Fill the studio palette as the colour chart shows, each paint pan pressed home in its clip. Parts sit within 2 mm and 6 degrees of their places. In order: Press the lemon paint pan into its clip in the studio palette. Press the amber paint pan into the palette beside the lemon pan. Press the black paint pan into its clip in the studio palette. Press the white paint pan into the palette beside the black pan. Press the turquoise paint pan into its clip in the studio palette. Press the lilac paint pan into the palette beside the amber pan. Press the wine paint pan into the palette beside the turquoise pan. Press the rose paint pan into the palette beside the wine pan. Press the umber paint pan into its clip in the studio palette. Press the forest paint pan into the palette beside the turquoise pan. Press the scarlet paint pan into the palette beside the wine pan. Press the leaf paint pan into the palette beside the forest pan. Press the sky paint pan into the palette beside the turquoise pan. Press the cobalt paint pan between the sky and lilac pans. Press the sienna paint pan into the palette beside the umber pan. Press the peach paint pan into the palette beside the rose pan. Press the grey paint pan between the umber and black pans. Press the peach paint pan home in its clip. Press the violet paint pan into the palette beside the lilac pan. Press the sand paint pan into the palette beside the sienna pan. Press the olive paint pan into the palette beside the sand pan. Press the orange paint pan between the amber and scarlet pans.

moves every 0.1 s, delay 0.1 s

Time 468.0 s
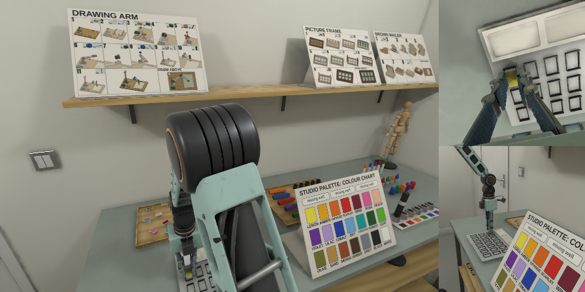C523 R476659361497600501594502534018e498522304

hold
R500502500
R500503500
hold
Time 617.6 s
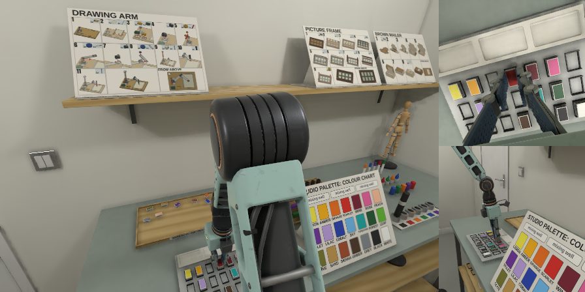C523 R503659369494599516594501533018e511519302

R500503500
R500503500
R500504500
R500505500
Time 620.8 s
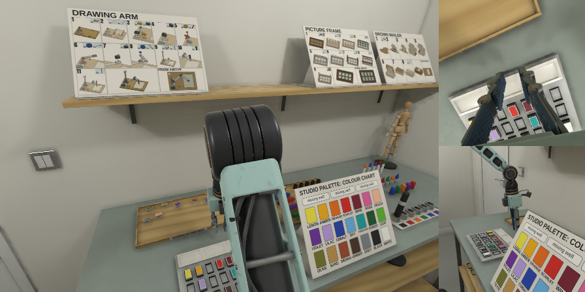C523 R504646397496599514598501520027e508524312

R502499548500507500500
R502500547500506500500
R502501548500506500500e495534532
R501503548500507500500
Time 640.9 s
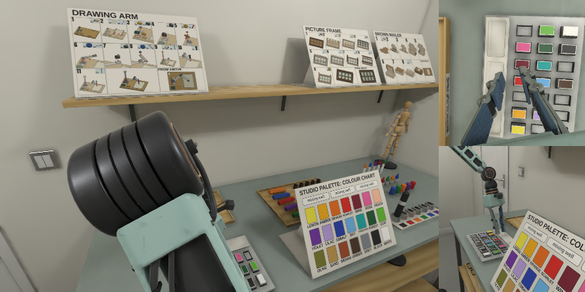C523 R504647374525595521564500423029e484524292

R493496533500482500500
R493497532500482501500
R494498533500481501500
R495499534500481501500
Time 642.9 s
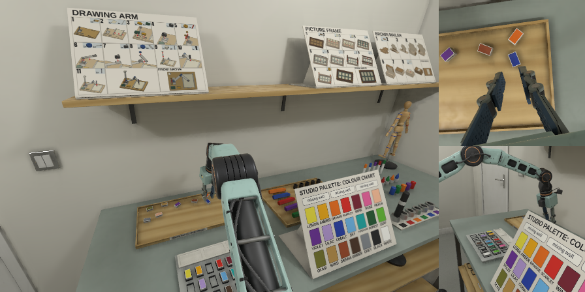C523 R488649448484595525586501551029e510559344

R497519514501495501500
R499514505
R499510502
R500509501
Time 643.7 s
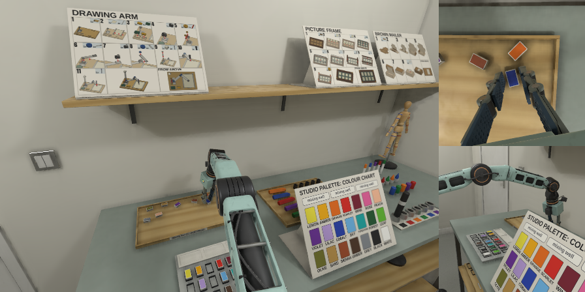C523 R487660455481595524581501559029e511576351

hold
R499501500500500500496
R499501500500500500484
R500501500
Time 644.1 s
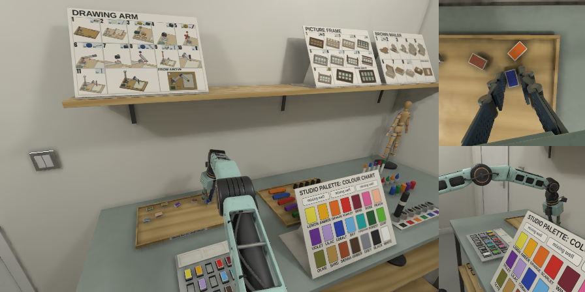C523 R487660455481595524581501559022e511576351

hold
hold
hold
R500501500500500500490
hold
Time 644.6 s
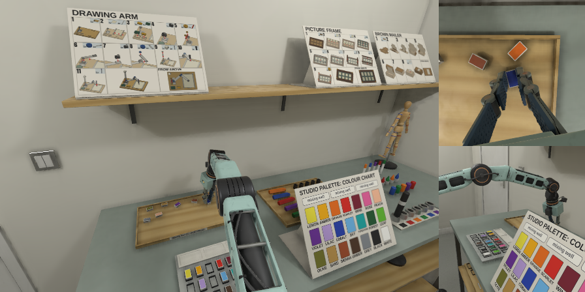C523 R487660455481595524581501559018e511576351

hold
R500495500
R500488497
R501480486500501500500
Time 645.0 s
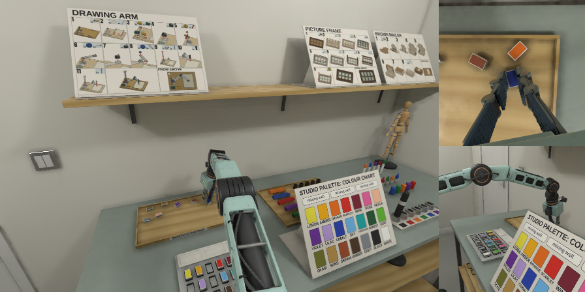C523 R487660455481595524581501559018e511576351

R502476474500502500500
R503478462500503500500
R505484455500504499500
R506490451499504499500e497452466
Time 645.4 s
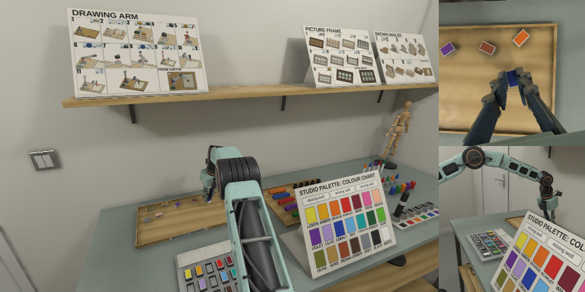C523 R488651445482595526583501556018e511555342

R506493451498504500500e498459467
R506495450498504500500
R505495450498504499500
R504497450499504499500
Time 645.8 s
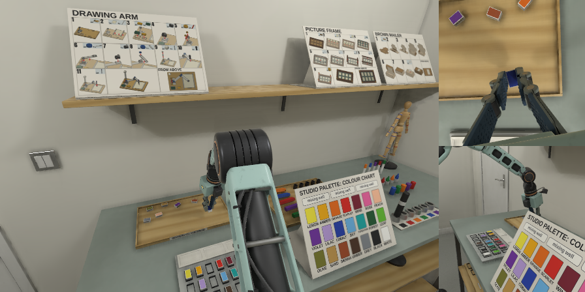C523 R490647424483595527586501551018e511535327

R504498451499504500500
R506498450499504500500
R506498450498504500500
R505499450498504500500
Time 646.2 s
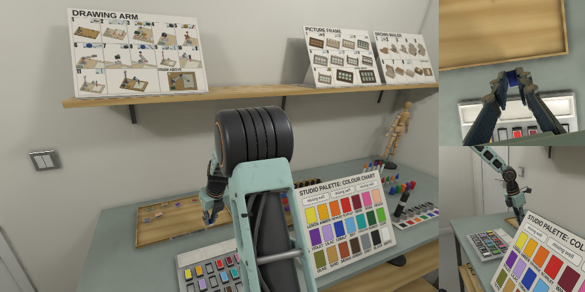C523 R493645402485595528589500545018e512523311

R505500450499504499500
R505501449499504499500
R505503450499504500500
R505505452499504500500
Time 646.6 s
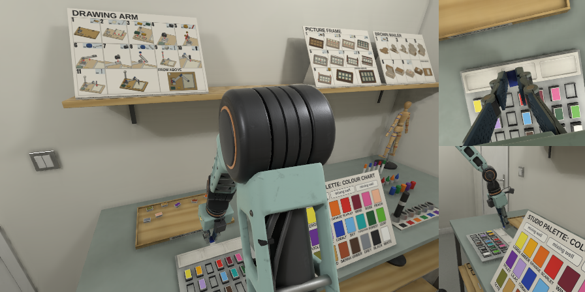C523 R495645379487595529592500540018e514515296

R505507454499504500500
R503514460499503500500
R502521468499502500500
R502520482
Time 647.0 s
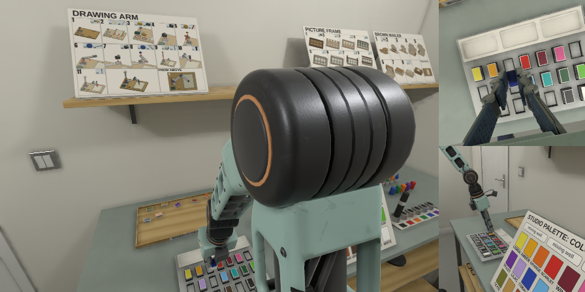C523 R497649360489595530594501534018e516512284

R501515494
R500510499
R499506501
hold
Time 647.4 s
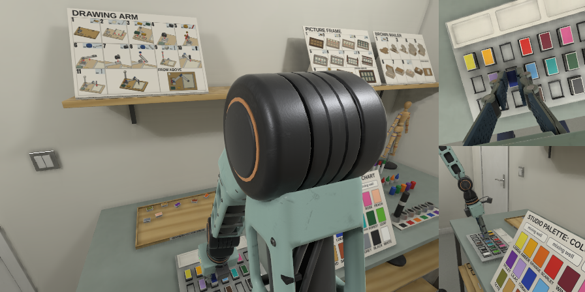C523 R498656354489595529594501534018e515513287

R500501501
R500501500
hold
hold
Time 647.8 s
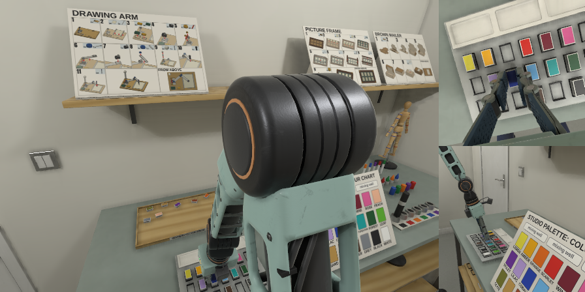C523 R498657355489595529594501534018e515513289

hold
R500501500
R500502500
R500503500
hold
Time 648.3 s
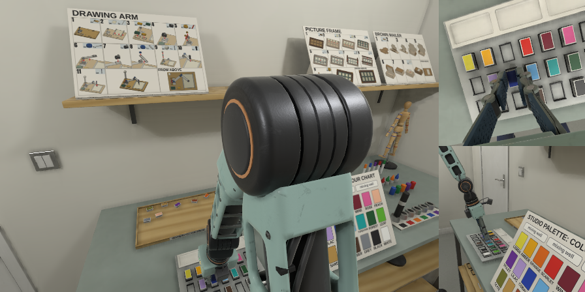C523 R498658355489595529594501534018e515513289

R501502500
R501502500
R501503500
R500503500
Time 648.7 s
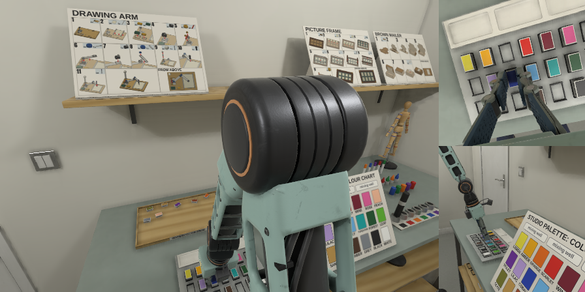C523 R498658355489595529594501534018e515514290

R500503499
R500503499
R501504499
R501504500
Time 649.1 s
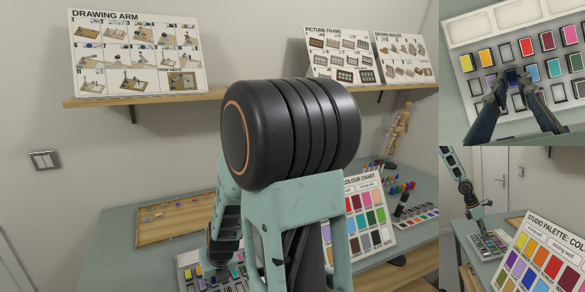C523 R498659355489595529594501534018e514514291

R501506500
R501507500
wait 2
R501505499
R501503499
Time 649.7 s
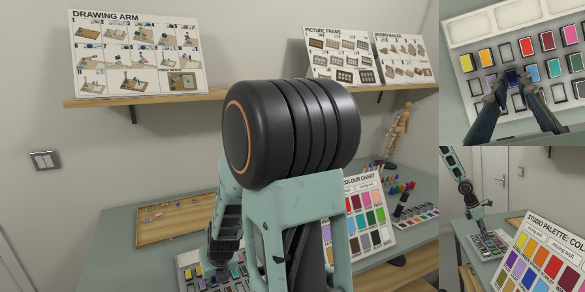C523 R498659356488595529594501534018e515514292

R501502500
R501501500
hold
R501500500
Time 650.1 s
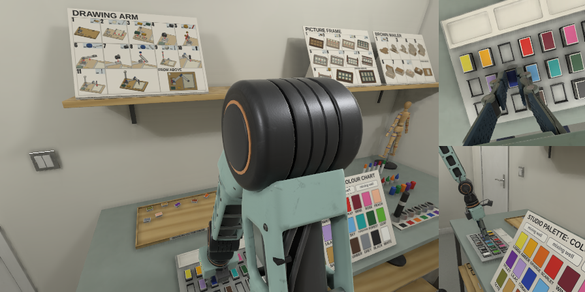C523 R498659355489595529594501534018e515514292

hold
hold
R501500500500500499515
R501500500500500499507
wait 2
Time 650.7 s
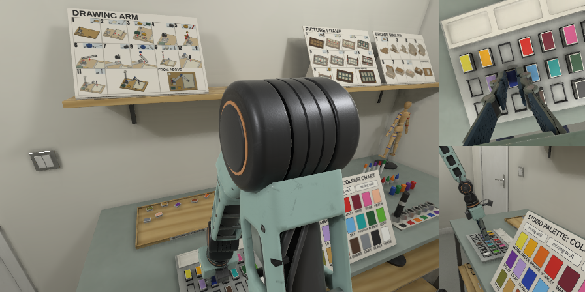C523 R498659355489595529594500534018e514514291

hold
hold
hold
hold
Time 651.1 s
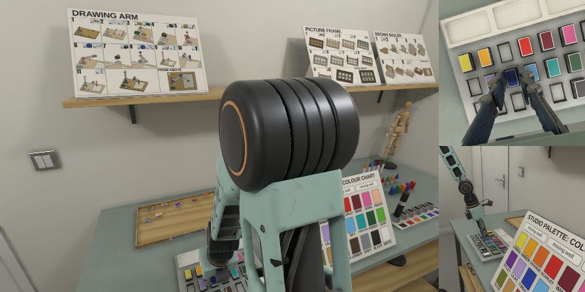C523 R498659355489595529594500534025e514514291

R499494501
R498487503
R496480514500502500500
R493478526500504500514
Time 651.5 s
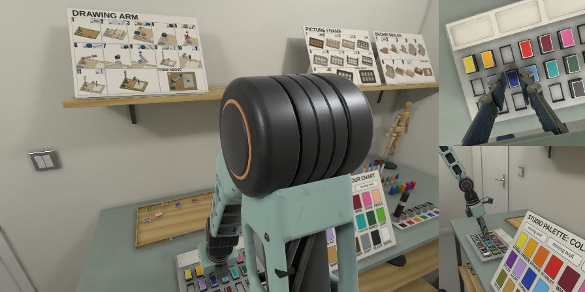C523 R497656356490595529594500533025e514513289

R489482539501505500500
R488488546501506500500
R487492550501507500500
R487493550502507501500
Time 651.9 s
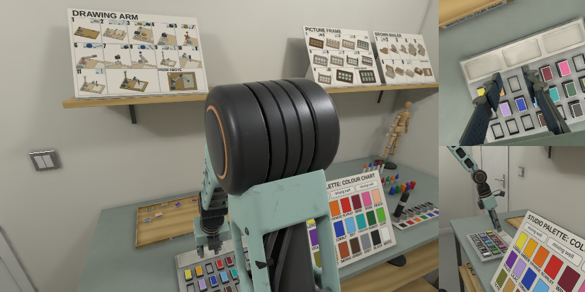C523 R493648374492595530597500525039e511514291

R487495549502506501500
R487496550502506500500
R486497550502507500500
R485497549502507500500
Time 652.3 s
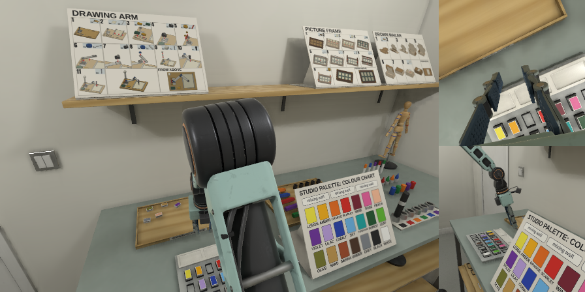C523 R487646396495594532599500515039e503521304

R486497551502507501500
R487499551502506501500
R488501550502506500500
R487502549502506500500
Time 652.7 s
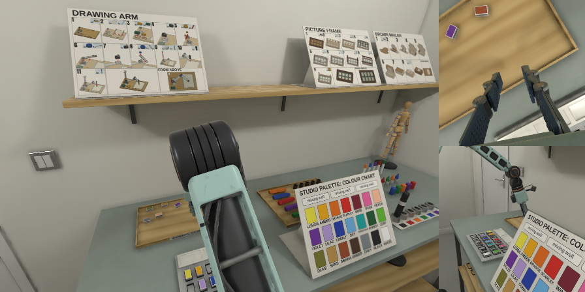C523 R482645418498594534600500505039e496532317

R486503548502506501500
R487504549503507501500
R487506550503507500500
R488509547502506500500
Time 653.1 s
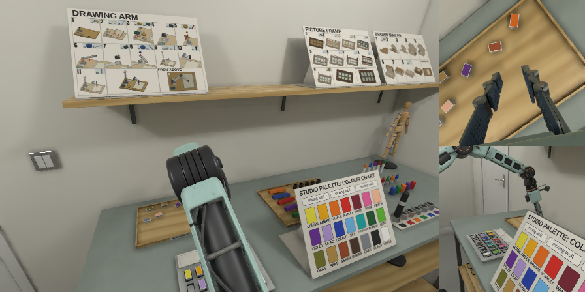C523 R476647439502594535600500495039e490548330

R490514542502504501500
R492518536502503501500
R494517522
R497515510
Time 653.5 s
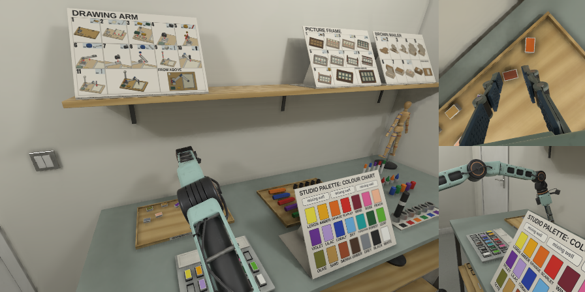C523 R472654455504593536599500488039e490575344

R498510503
R498508501
R498507501
R500506500
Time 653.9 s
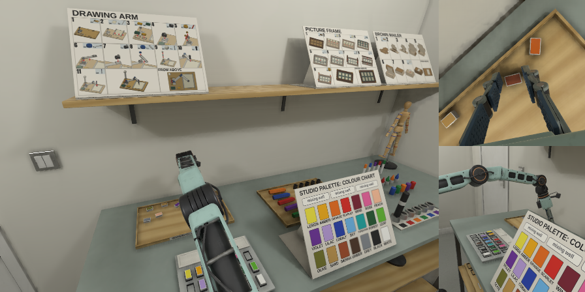C523 R471658456503593537599501489039e490581346

R500504500
hold
hold
hold
R501499501500500500496
